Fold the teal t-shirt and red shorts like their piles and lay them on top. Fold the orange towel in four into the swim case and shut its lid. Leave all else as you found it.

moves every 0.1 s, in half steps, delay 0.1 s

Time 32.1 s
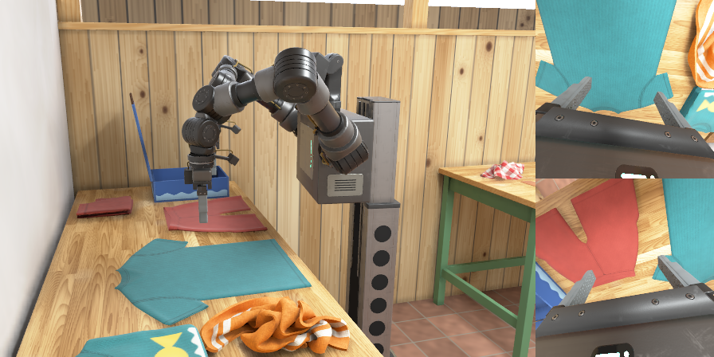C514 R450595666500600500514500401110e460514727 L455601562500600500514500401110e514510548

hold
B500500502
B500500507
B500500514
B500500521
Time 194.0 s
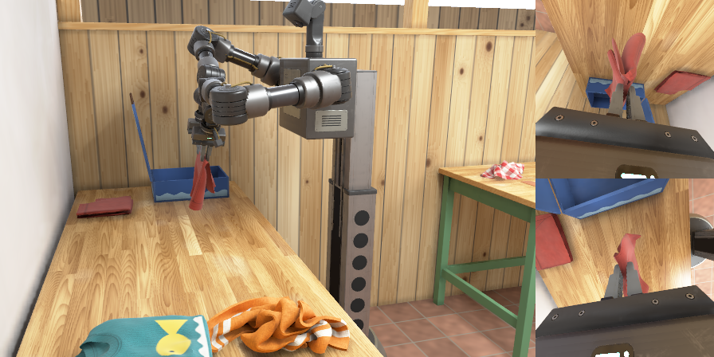C514 R433589712486597518595509529009e432486746 L442589683477587544405490469007e478532593

B500500562
L502500499500498500500 B500500568
R502498499 B500500573
B500500576
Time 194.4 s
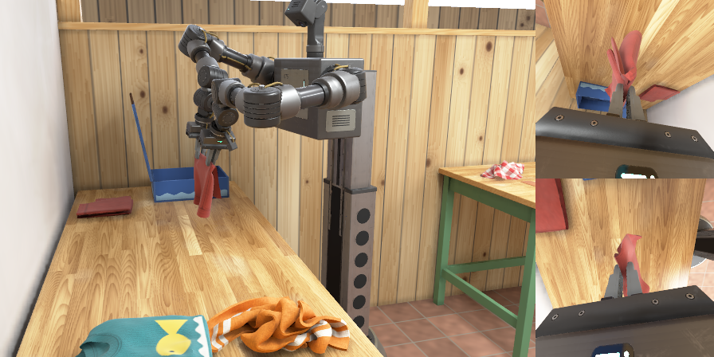C514 R436590689483597514588509547009e428486720 L450589662468587538413490451007e505532581

L502498499 B500500578
B500500580
B500500581
B500500582
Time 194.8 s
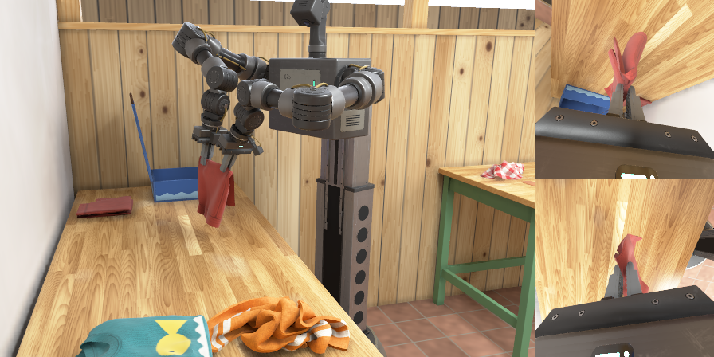C514 R446589662480597510574509567008e431486691 L467589639460587530428490432007e539532574

B500500583
B500500580
B500500578
B500500574
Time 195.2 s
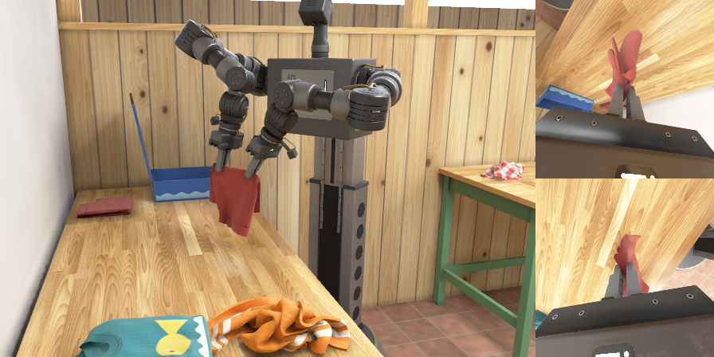C514 R463589637478597505555509583008e441486662 L489589621454587519447490416007e575532575

B500500571
B500500567
B500500561
B500500555
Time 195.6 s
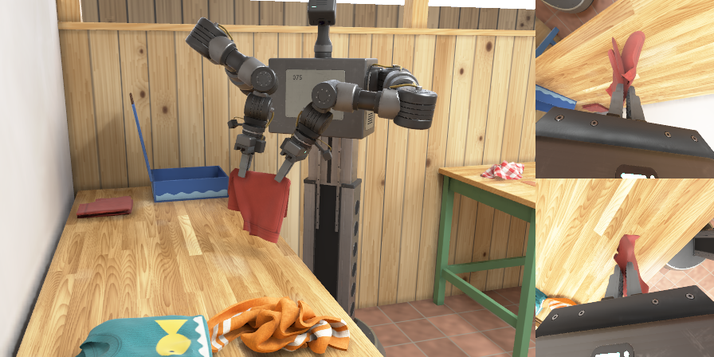C514 R480589622477597500538509592008e452486645 L508589611451587510464490407007e598532581

L498500501 B500500550
B500500542
R497500502 B500500534
B500500526
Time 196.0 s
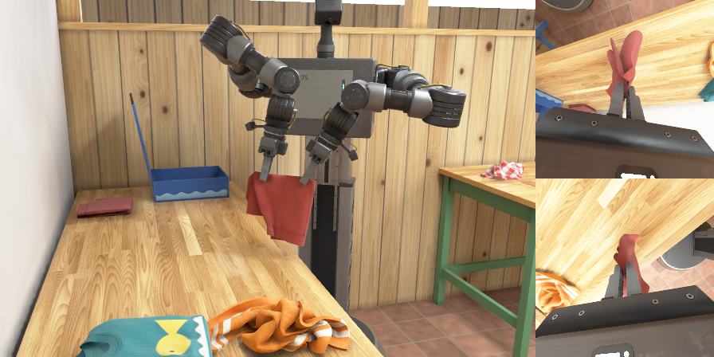C514 R496589613477597497524509597008e464486630 L525589605450587502479490403007e618532590

L497500502 B500500519
B500500511
L497498499 B502500504
R498498501 L497498499 B511500500
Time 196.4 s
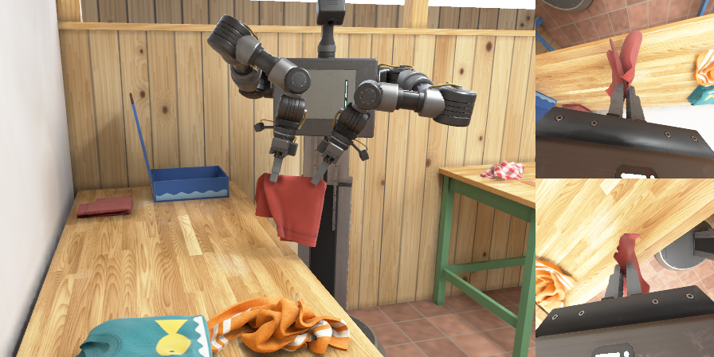C514 R502589609478597495517509598008e469486625 L532589604450587499485490402007e625532594

B524500499
B537500499
R498506489 B548500499
B556500500
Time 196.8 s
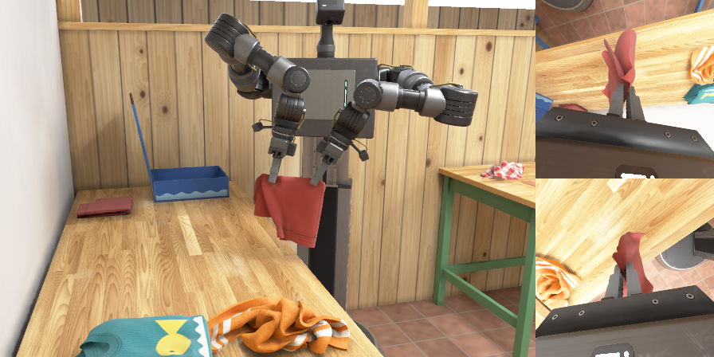C514 R499589598478597495518509598008e466486610 L529589593450587498485489402007e622532579

B559500500
B558500500
B553500500
B545500500
